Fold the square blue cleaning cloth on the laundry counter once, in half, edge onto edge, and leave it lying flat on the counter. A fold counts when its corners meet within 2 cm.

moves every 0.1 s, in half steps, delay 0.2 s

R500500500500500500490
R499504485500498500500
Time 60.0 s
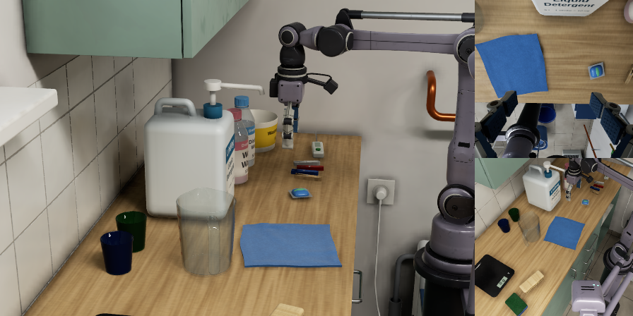C520 R532643670500600500515500599106

R498510459500496500480
R499518434500494500500
R497526416500494500488
R496530407500494500500
R497530405500494500489
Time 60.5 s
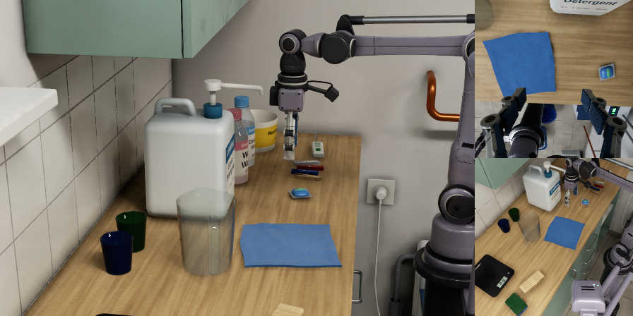C520 R532645660500600500512500599082

R498532408498494499500
R498536408498494499489
R498540408497496501500
R497544411497494501489
R497550416498494499500
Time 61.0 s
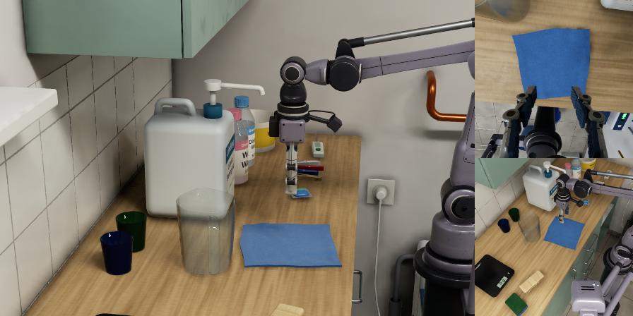C520 R531656632500600501506499600054

R496556418498494499495
R498558431498494499500
R497558450499494502500
R499554468499494502500
R500544483498494499500
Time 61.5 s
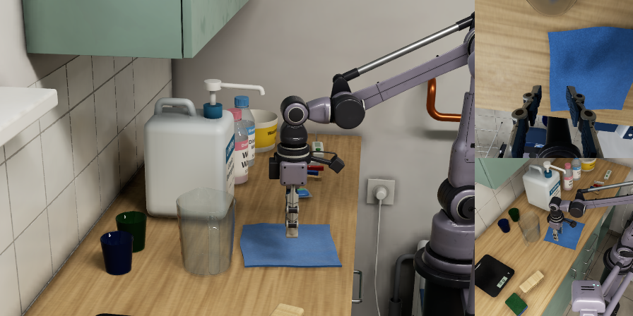C520 R530670613500600501501499600040

R500528494
R501512498
hold
hold
R499518502
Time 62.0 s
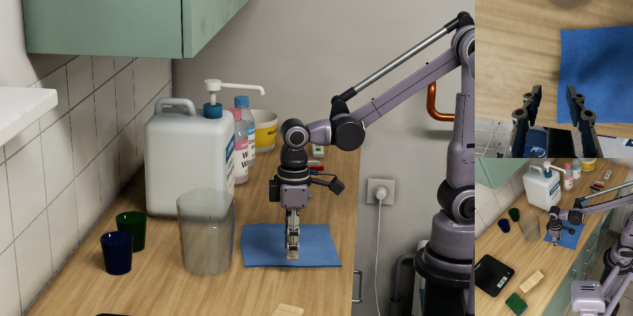C520 R530678610500600500498500600040

R499534504
R499536502
R500530500
R500524500
R500518500
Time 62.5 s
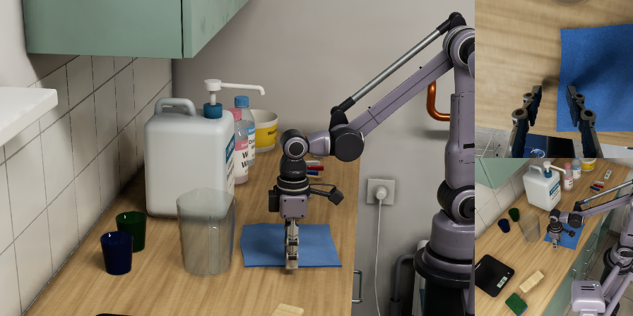C520 R530684610500600500498500600040

R500510500
hold
hold
R500508504497500501495
R501508509497500501486
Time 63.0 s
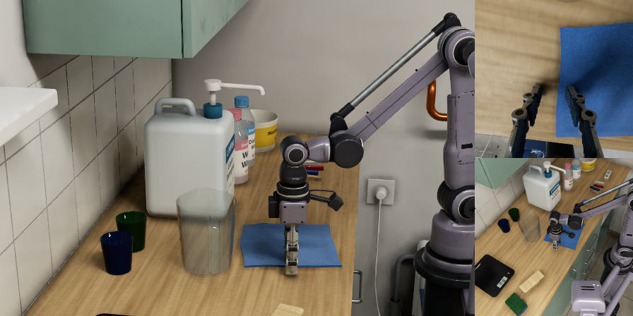C520 R530687611500600501498499600040

R500508511
R499508508498500499486
R499508508
R500508506498500499490
R500508506
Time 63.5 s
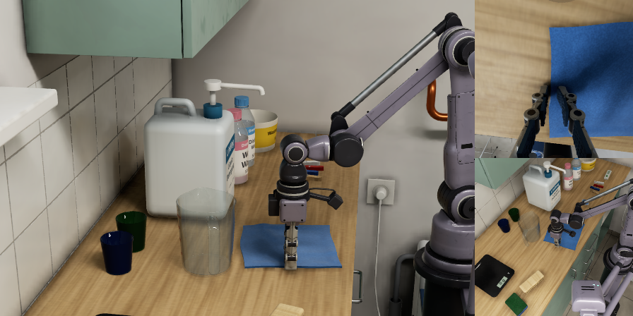C520 R530687613500600501498499600016

R500508504498500499495
hold
R500508504
hold
hold
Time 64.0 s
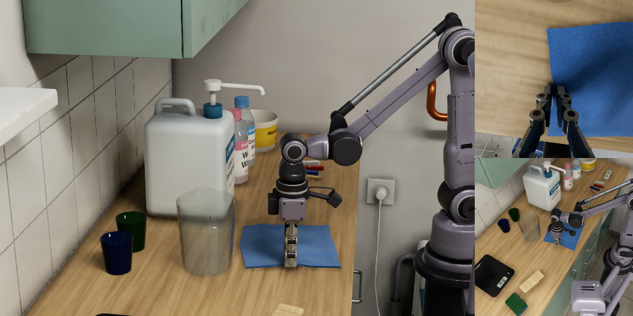C520 R530687614500600500498500600006

hold
hold
hold
hold
hold
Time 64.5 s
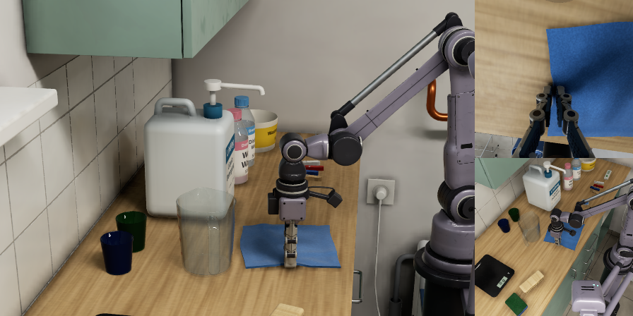C520 R530687614500600500498500600006

hold
hold
hold
hold
hold
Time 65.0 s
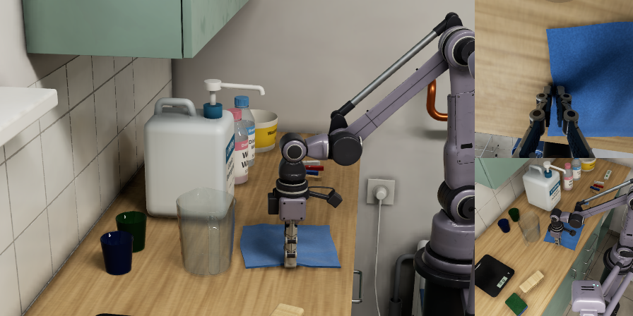C520 R530687614500600500498500600006

hold
hold
hold
hold
hold
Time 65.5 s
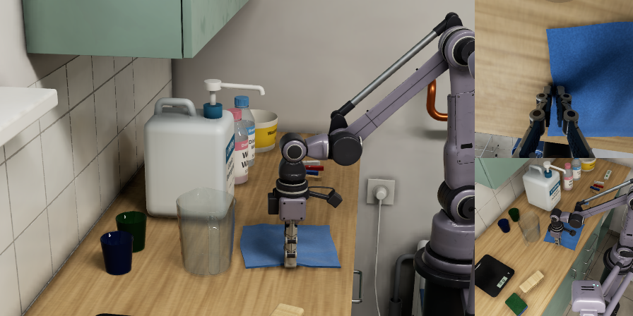C520 R530687614500600500498500600006

hold
hold
hold
hold
hold
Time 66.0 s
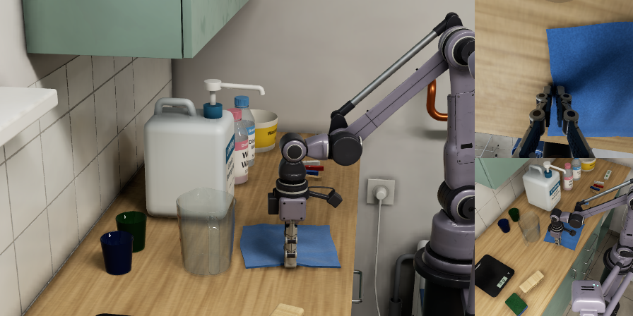C520 R530687614500600500498500600006

hold
hold
hold
hold
hold
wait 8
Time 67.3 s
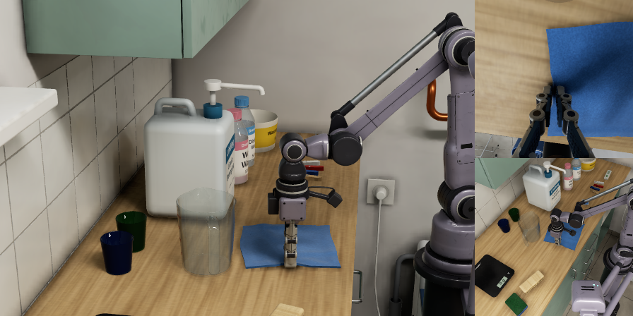C520 R530687614500600500498500600006

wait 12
R500506504
R500494511
R500478517502500501490
R500464523
R499462525
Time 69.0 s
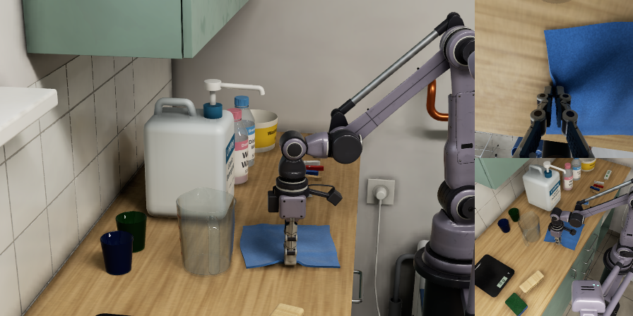C520 R530685615500600500498500600003

R500476517
hold
R500498500500500500500
hold
hold
hold
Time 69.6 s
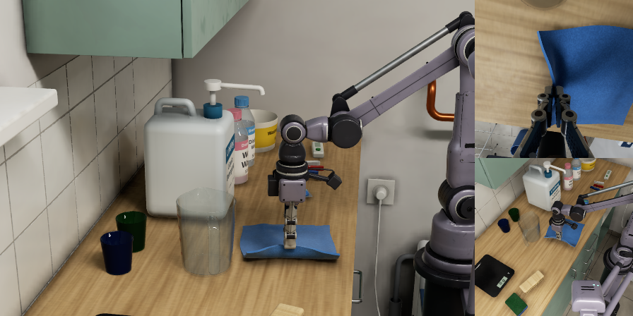C520 R530679619500600500498500600002

R498504535
R497508571
R495512588
R494514590
R496510590
R497504588
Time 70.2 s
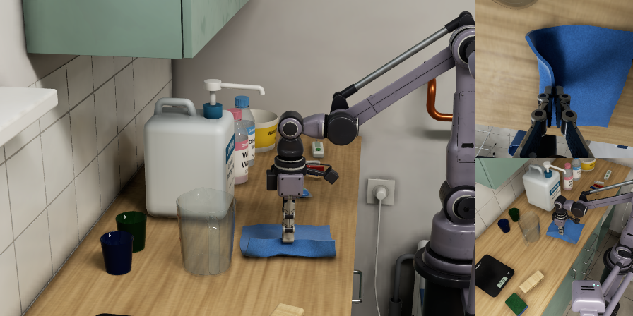C520 R529680631500600499498501600002

R496500584
R496500573
R497502544
R499502515
hold
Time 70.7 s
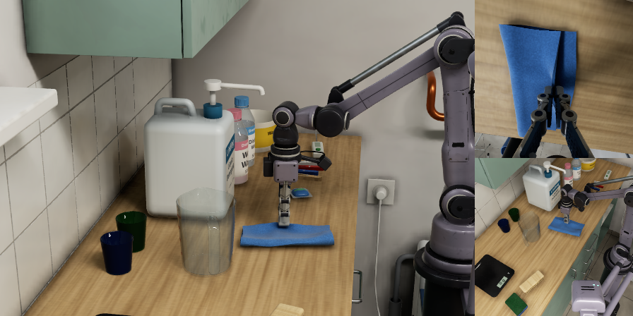C520 R528682654500600499498501600002

hold
hold
hold
hold
hold
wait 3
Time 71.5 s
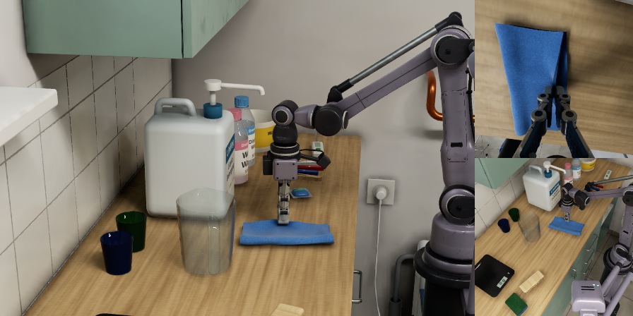C520 R528682656500600500498500600002

R500500506
R500502511
R498508510
R500512506
R499508502
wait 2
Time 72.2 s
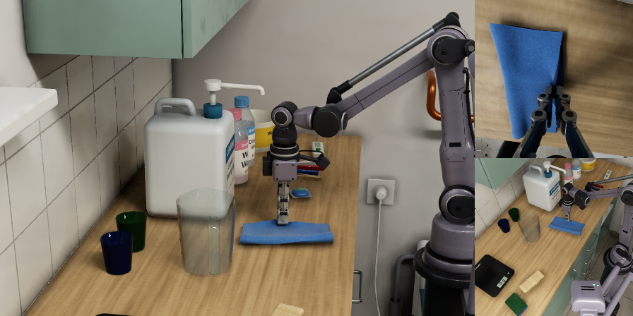C520 R528683658500600500498500600002

hold
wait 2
R500500500500500500521
R500494500500500500540
R502478501500500500538
R504458500500500500536
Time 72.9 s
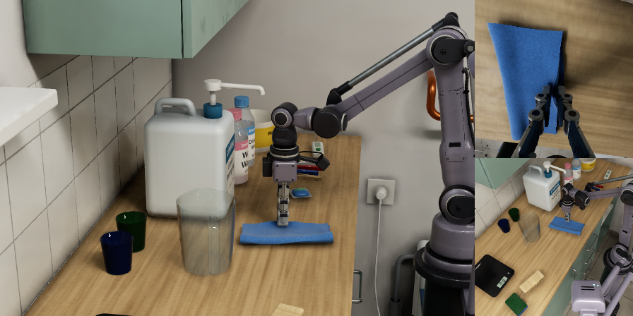C520 R528684658500600500498500600016

R511432498
R520412492500500500522
R532408488
R540414485500500500512
R535436485
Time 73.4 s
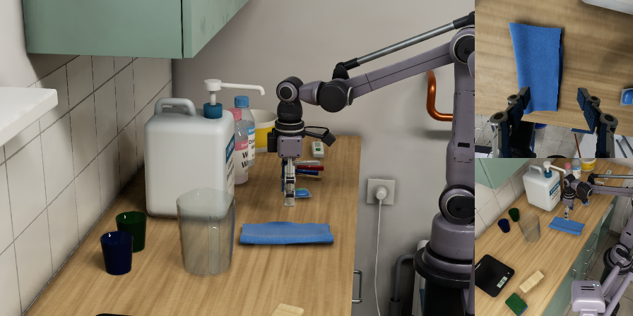C520 R531667657500600500498500600079

R528458489
R515478495
hold
hold
R500500500
